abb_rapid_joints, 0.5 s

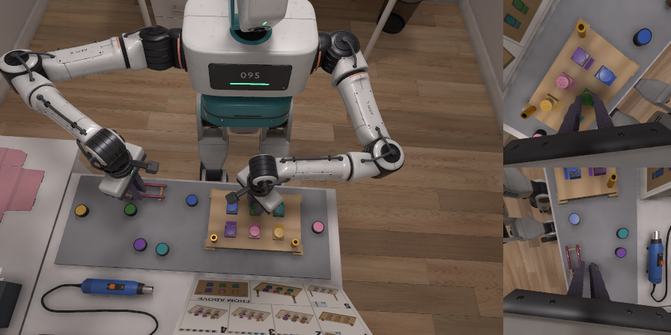R joints 107 70 -101 122 98 -91 -19, 373 -303 132, 0 0 -100, 94 -33 0, 13. L joints 79 19 -83 105 81 -95 36, 391 27 61, 0 -1 -100, -76 -66 0, 27. Torso joints 302. Base. Camera 706 -35 989, -43 5 -90, 2 100 5
T_ROB_R: MoveAbsJ [107.4,69.8,-101.0,121.9,97.8,-91.4,-19.1], vmax, fine, tool0;
T_ROB_R: g_MoveTo 13.0;
T_ROB_L: MoveAbsJ [79.2,19.1,-83.3,105.2,80.9,-95.3,35.9], vmax, fine, tool0;
T_ROB_L: g_MoveTo 26.7;
Set_torso [302.0];
Set_base [0.0,0.0,0.0];

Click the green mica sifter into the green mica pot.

T_ROB_L: MoveAbsJ [79.5,19.0,-83.2,105.1,81.2,-95.6,36.0], vmax, fine, tool0;
T_ROB_L: g_MoveTo 36.7;
Set_base [-0.2,0.0,0.0];
